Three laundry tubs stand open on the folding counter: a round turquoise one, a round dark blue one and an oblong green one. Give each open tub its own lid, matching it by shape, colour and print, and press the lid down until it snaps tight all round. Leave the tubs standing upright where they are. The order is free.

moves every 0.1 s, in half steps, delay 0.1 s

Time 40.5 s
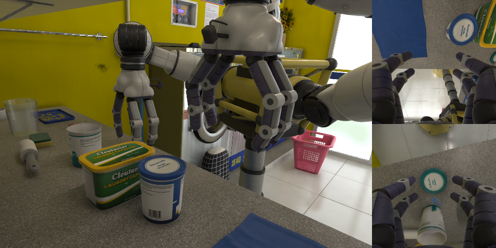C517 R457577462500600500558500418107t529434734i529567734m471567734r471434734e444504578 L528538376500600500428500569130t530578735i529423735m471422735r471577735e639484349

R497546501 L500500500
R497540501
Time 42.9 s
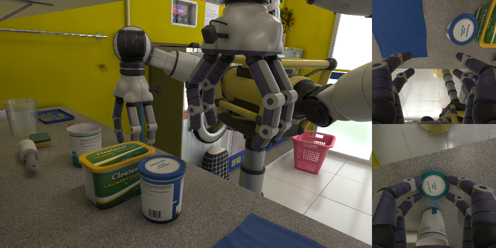C517 R457579462500600500558500418072t530453734i529550734m471550734r471449735e443506579 L527538376500600500428500569130t530578735i529423735m471422735r471577735e639484349

R486406489498500499500e518460492
R475402483497500498500e521460489
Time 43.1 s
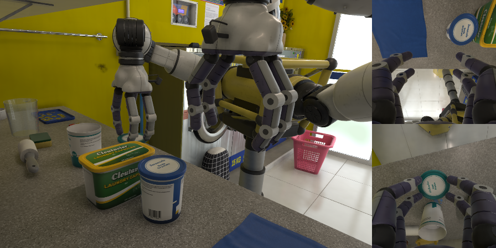C517 R456570461500600499558499418072t530453734i529550734m471550734r471449735e444502578 L528538376500600500428500569130t530578735i529423735m471422735r471577735e638484349

R464410479498500496500e523468481
R449418472497500498500e523474472
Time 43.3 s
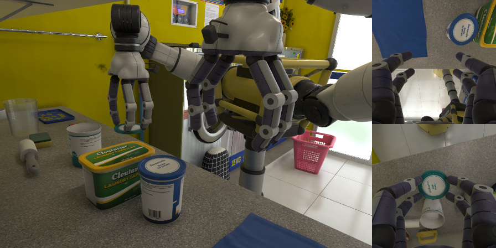C517 R453560459501600498558498418072t530453734i529550734m471550734r471449735e446498577 L528538376500600500428500569130t530578735i529423735m471422735r471577735e638484349

R437434465497500498500e526482464
R425454458496500500500e529490452
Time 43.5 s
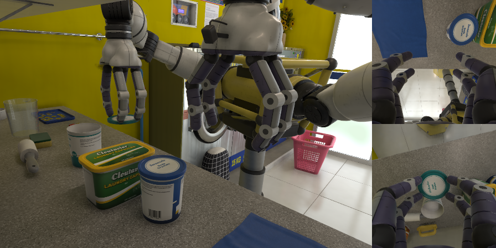C517 R448552456503600497558496419072t530453734i529550734m471550734r471449735e449495575 L528538376500600500428500569130t530578735i529423735m471422735r471577735e638484349

R417470451496500500500e534500443
R417488451495502501500e533506440
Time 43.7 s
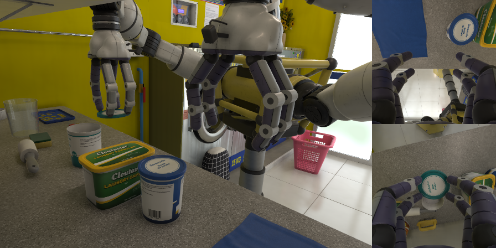C517 R440547452505600496558494419072t530453734i529550734m471550734r471449735e452494569 L528538376500600500428500569130t530578735i529423735m471422735r471577735e638484349

R423500454e536510440
R436510460497502505500e534514446
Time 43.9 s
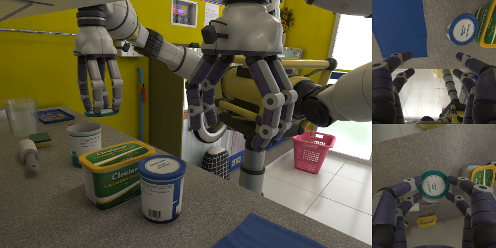C517 R432546447508600495558491419072t530453734i529550734m471550734r471449735e456495562 L528538376500600500428500569130t530578735i529423735m471422735r471577735e638484349

R449516465e530512453
R463522476498502508500e514512476
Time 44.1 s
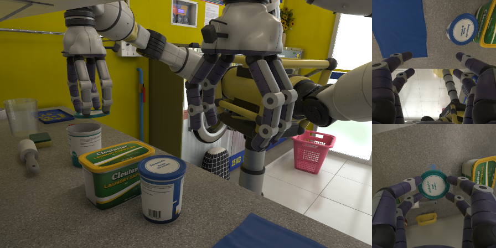C517 R426547443509599494558490419072t530453734i529550734m471550734r471449735e460497555 L528538376500600500428500569130t530578735i529423735m471422735r471577735e638484349

R478522487e500508496
R490516494
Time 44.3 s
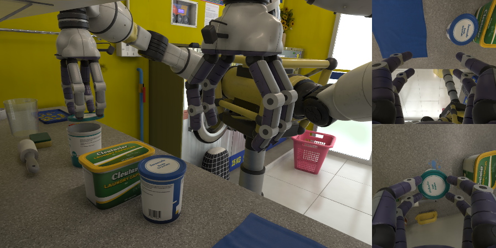C517 R422549441508600494557490419072t530453734i529550734m471550734r471449735e463498550 L528538376500600500428500569130t530578735i529423735m471422735r471577735e638484349

hold
hold
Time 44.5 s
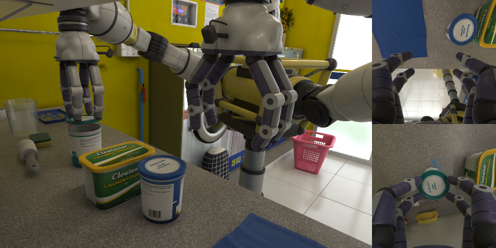C517 R421550441506600493557491418072t530453734i529550734m471550734r471449735e463499550 L527538376500600500428500569130t530578735i529423735m471422735r471577735e638485349

hold
R498514499
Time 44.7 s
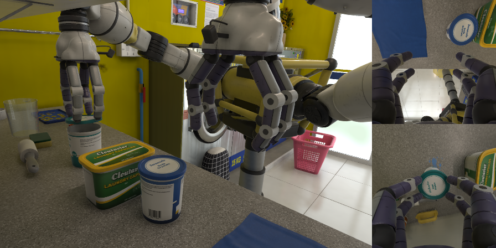C517 R421550441505600493557492418072t530453734i529550734m471550734r471449735e462499550 L528538376500600500428500569130t530578735i529423735m471422735r471577735e638485349

R499524497
R499526497
